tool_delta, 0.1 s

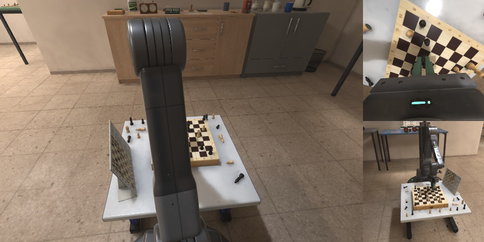R -41 578 614, 0 100 0, -58 1 82, 9. Base. Camera 1075, 0 61 79, 100 0 0

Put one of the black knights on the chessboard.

R499500503500500500491 B500500500
